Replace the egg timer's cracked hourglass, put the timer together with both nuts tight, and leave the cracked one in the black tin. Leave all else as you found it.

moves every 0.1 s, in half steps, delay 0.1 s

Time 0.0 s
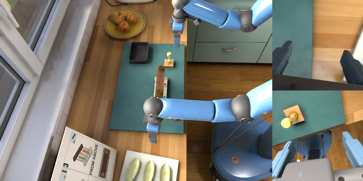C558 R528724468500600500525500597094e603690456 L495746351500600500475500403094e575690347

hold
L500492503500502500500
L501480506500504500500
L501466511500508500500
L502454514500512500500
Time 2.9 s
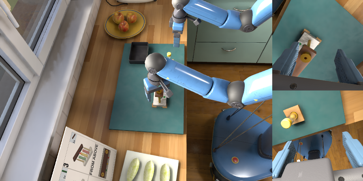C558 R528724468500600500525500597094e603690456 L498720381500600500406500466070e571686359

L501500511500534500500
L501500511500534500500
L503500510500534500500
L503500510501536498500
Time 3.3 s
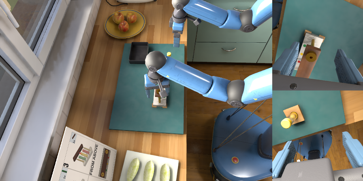C558 R528724468500600500525500597094e603690456 L499720384500600500400500496070e571686360

L503500512501536498500
L503500512500534500500
L503500512500534500500
L503500510500534500500
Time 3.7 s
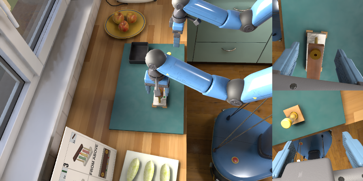C558 R528724468500600500525500597094e603690456 L499720386501600500403501523070e571685362

L503502510502532501500
L501502508502528501500
L502500507500522500500
L501500506500514500500
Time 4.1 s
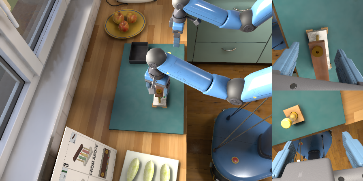C558 R528724468500600500525500597094e603690456 L499721388500600500411500545070e571685362

L500500503500508500500
hold
hold
L500500500500504500476
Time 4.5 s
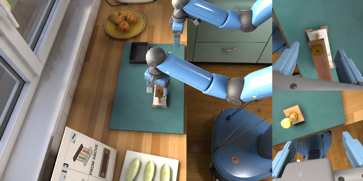C558 R528724468500600500525500597094e603690456 L499721389500600500413500550070e571685363

L502502501500512500500
L502502501500520500500
L502502501500528500500
L503502502500532500500
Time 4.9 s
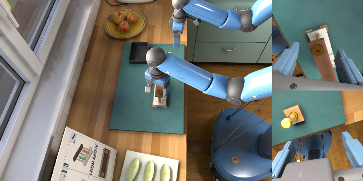C558 R528724468500600500525500597094e603690456 L499721389501600500420500559070e571685363

L503504502500534500500
L502504504500536500500
L502502504500536500500
L502502504500536500500
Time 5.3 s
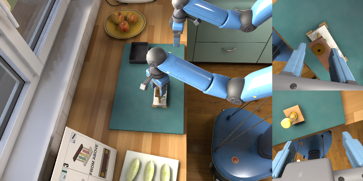C558 R528724468500600500525500597094e603690456 L500722390501600500438501579046e572685363

L503502502500536500500
L503502502500536500500
L502504504500536500500
L500504503500532500500
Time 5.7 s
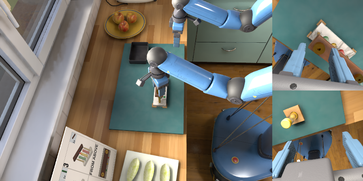C558 R528724468500600500525500597094e603690456 L500722391500600500459501591046e572686363

L500502503502528501500
L500500503502524501500
L500500503500516500500
L500500500500508500500
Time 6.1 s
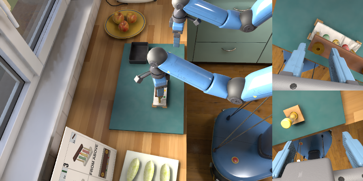C558 R528724468500600500525500597094e603690456 L500723391500600500481500598046e572686363

L500500500
hold
hold
L500504500500500500490
L500510500
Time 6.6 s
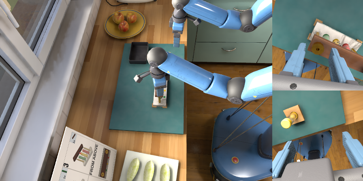C558 R528724468500600500525500597094e603690456 L500723391500600500484500599046e572686363

L501518498
L503522500
L503518500
L502514501
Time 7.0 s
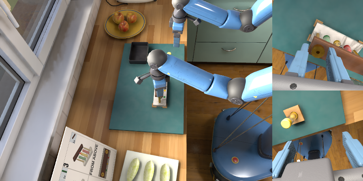C558 R528724468500600500525500597094e603690456 L500727391500600500484500599036e573686363

hold
hold
hold
L501500498500500500464
hold
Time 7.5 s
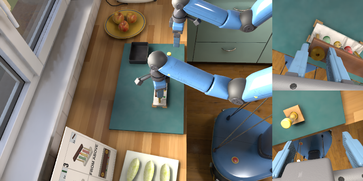C558 R528724468500600500525500597094e603690456 L500729392500600500484500599036e573687363

hold
hold
hold
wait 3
L500498500500490500500
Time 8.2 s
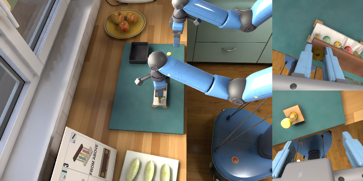C558 R528724468500600500525500597094e603690456 L500729391500600500484500599024e573687363

L500498500500480500500
L500500500500468500500
L500500500500456500500
L500500500500444500500
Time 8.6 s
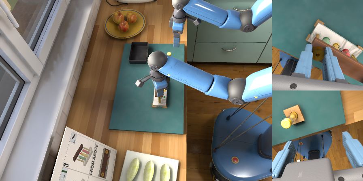C558 R528724468500600500525500597094e603690456 L500729391500600500470500595023e573687363

L500500500500436500500
L500500500500434500500
L500500500500434500500
L500500500500434500500
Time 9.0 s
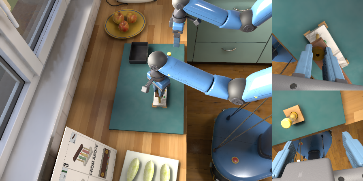C558 R528724468500600500525500597094e603690456 L500729391500600500435500576023e573687363

L501500498500434500500
L501500498500432500500
L501500498500434500500
L501500498500442500500
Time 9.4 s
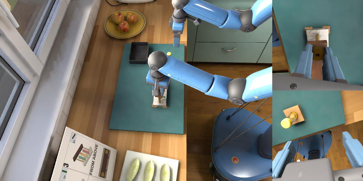C558 R528724468500600500525500597094e603690456 L500729392500600500404500528023e574687363

L501500498500450500500
L501500498500462500500
L501498498500474500500
L501498498500486500500
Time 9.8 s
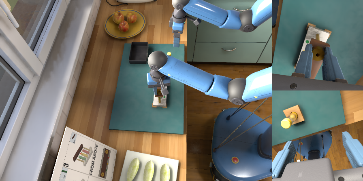C558 R528724468500600500525500597094e603690456 L500729392500600500400500493023e574687363

hold
hold
L501500498500488500500
L503500500500472500500
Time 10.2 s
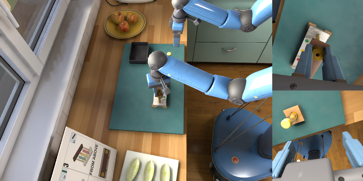C558 R528724468500600500525500597094e603690456 L500729392500600500401500484023e574687363

L503500500500456500500
L500500500500442500500
L500500500498426499500
L501500498500416500500
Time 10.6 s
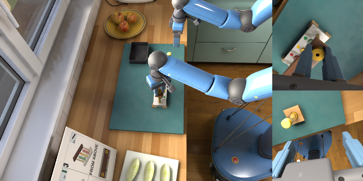C558 R528724468500600500525500597094e603690456 L500729392500600500411500454023e574687363

L501500498500412500500
L501500498500410500500
L503500500500408500500
L502500501500410500500
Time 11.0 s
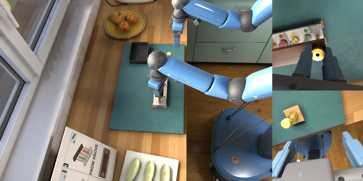C558 R528724468500600500525500597094e603690456 L500729392500600500459500409023e573687363

L502500501500410500500
L502500501500410500500
L502500501500410500500
L502500501500410500500
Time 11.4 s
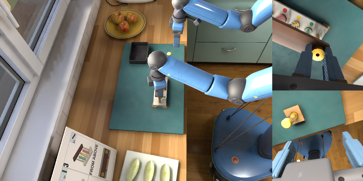C558 R528724468500600500525500597094e603690456 L500729392500600500519500402023e573686363

L502500501500410500500
L500500503500410500500
L502500501500410500500
L502500501500410500500
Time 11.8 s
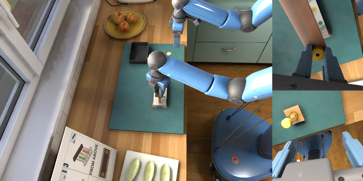C558 R528724468500600500525500597094e603690456 L500729392500600500577500436023e573686363

L502500501500410500500
L502500501500410500500
L502500501500410500500
L500500503500412500500
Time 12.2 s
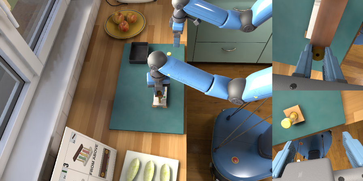C558 R528724468500600500525500597094e603690456 L500729391500600500600500508023e573686363

L500500503500420500500
L502500501500432500500
L502500501500450500500
L502502501500466500500
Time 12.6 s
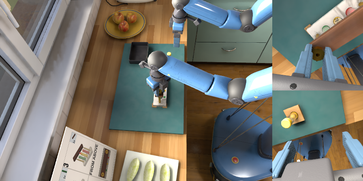C558 R528724468500600500525500597094e603690456 L500729391500600500577500564023e573686363

L500502503500482500500
L499502502500494500500
hold
hold
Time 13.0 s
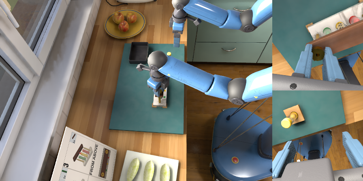C558 R528724468500600500525500597094e603690456 L500729391500600500566500576023e573686363

L500502500500502500515
L500502500500502500512
hold
hold
L500498500
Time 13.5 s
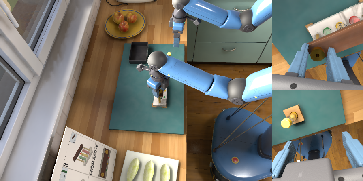C558 R528724468500600500525500597094e603690456 L500729392500600500566500575035e573687363

hold
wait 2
L500500500500514500500
L500500500500532500500
L500498500500552500500
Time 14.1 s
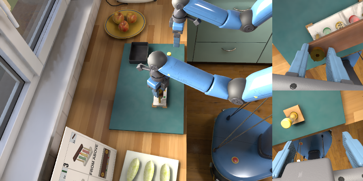C558 R528724468500600500525500597094e603690456 L500729392500600500569500572035e573686363

L502498501500568500500
L502498501500584500500
L500500500500598500500
L501500498500604500500
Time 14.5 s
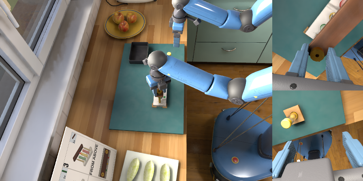C558 R528724468500600500525500597094e603690456 L500729392500600500595500530035e573686363

L501500498500604500500
L500498500500604500500
L500498500500604500500
L500498500500604500500
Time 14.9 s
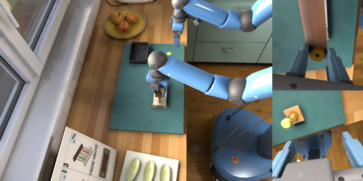C558 R528724468500600500525500597094e603690456 L500729392500600500588500452035e573687363

L500500500500604500500
L500500500500604500500
L501500498500604500500
L501500498500604500500
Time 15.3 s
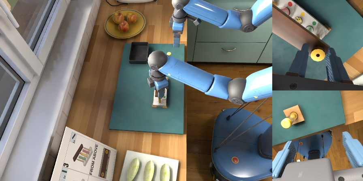C558 R528724468500600500525500597094e603690456 L500729392500600500528500404035e573687363

L500500500500604500500
L500498500500604500500
L500498500500604500500
L502500501500604500500
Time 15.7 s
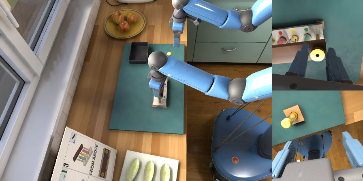C558 R528724468500600500525500597094e603690456 L501729391500600500459500409035e574687363

L502500501500604500500
L500500500500604500500
L500500500500604500500
L501500498499604502500
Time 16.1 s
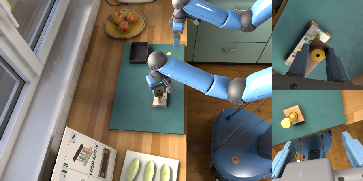C558 R528724468500600500525500597094e603690456 L500729391500600501403500475035e573687363

L501498498499604502500
L502498501500604500500
L502498501500604500500
L500500500500604500500
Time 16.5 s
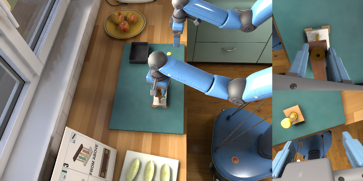C558 R528724468500600500525500597094e603690456 L500729391500600500410500543035e574687363

L500500500500602500500
L500500500500590500500
L500500500500576500500
L500500500500558500500
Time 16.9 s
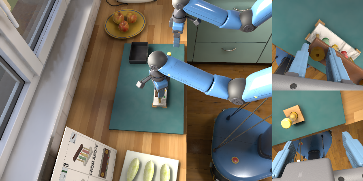C558 R528724468500600500525500597094e603690456 L500729392500600500473500596035e573687363

L500500500500540500500
L501498498500522500500
hold
L500500500
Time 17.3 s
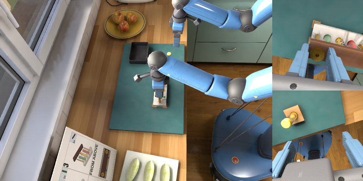C558 R528724468500600500525500597094e603690456 L500729392500600500505500600035e573686363

hold
L500500500500500500465
hold
hold
hold
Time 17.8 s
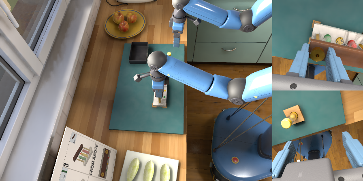C558 R528724468500600500525500597094e603690456 L500729391500600500506500600027e573686363

hold
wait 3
L502498501500486500500
L502498501500472500500
L500498500500458500500
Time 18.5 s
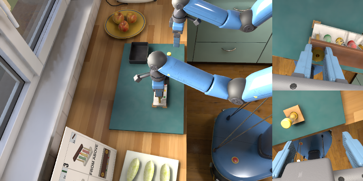C558 R528724468500600500525500597094e603690456 L500729391500600500501500600024e573686363

L500500500500444500500
L500500500500428500500
L502500501500418500500
L502500501500414500500
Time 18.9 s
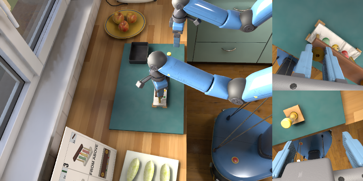C558 R528724468500600500525500597094e603690456 L500729391500600500460500592023e573686363

L502500501500414500500
L502500501500414500500
L502498501500414500500
L502498501500414500500
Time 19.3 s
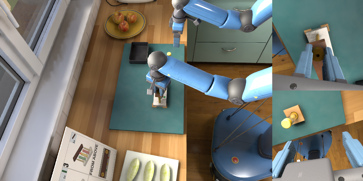C558 R528724468500600500525500597094e603690456 L500729391500600500417500555023e573687363

L502498501500412500500
L500498500500412500500
L500498500500414500500
L500498500500414500500
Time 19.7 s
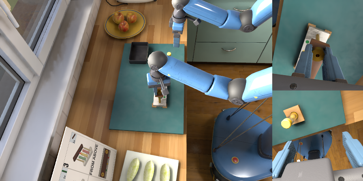C558 R528724468500600500525500597094e603690456 L500729391500600500400500492023e574687363

L500498500500414500500
L500498500500412500500
L500498500500412500500
L500498500500414500500
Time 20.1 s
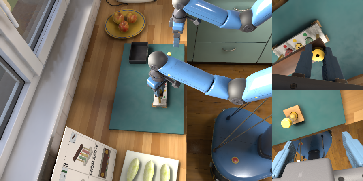C558 R528724468500600500525500597094e603690456 L501729391500600500433500426023e574687363

L500498500500414500500
L500498500500412500500
L500498500500412500500
L501496498500414500500
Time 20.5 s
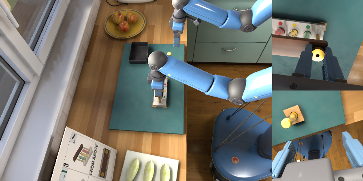C558 R528724468500600500525500597094e603690456 L501729392500600500493500400023e574687363

L501496498500414500500
L500496500500414500500
L500498500500414500500
L502498501500412500500
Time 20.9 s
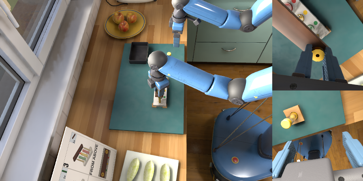C558 R528724468500600500525500597094e603690456 L500729392500600500555500417023e574687363

L502498501500412500500
L502498501500414500500
L502496501500414500500
L500496500500414500500
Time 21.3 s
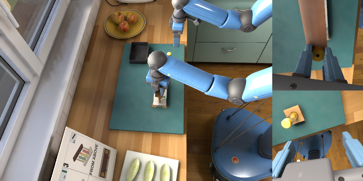C558 R528724468500600500525500597094e603690456 L500729392500600500595500469023e573687363

L500496500500414500500
L500496500500412500500
L501496498500414500500
L503498500500424500500
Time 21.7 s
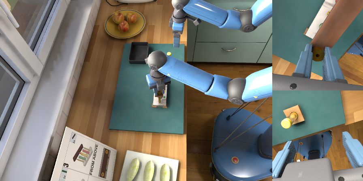C558 R528724468500600500525500597094e603690456 L500729392500600500594500534023e573686363

L503498500500436500500
L503498500500452500500
L502498501500466500500
L502498501500482500500
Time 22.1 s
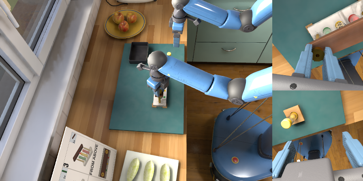C558 R528724468500600500525500597094e603690456 L500729392500600500567500575023e573687363

hold
hold
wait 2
L503496500
L503494500
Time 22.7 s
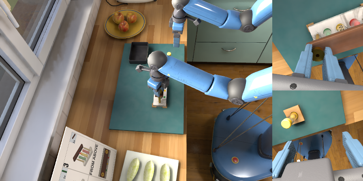C558 R528724468500600500525500597094e603690456 L500729391500600500560500580023e573686363

L502492501
hold
hold
R503498500
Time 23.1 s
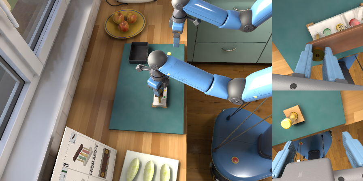C558 R528724468500600500525500597094e603690456 L500728392500600499561501580023e573687363

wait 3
L501496498
L501498498
L500500500
hold
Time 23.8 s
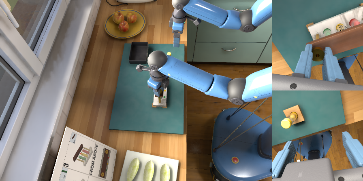C558 R528724468500600500525500597094e603690456 L500729392500600500561500579023e573687363

hold
hold
L502498501500500500514
L502498501500500500512
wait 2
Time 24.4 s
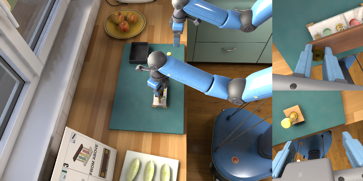C558 R528724468500600500525500597094e603690456 L500729391500600500561500580023e573686363

hold
hold
hold
hold
L501500498500516500500
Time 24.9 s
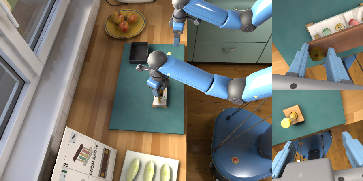C558 R528724468500600500525500597094e603690456 L500729392500600500561500579035e573686363

L501498498500534500500
L500498500500552500500
L500500500500568500500
L500500500500586500500
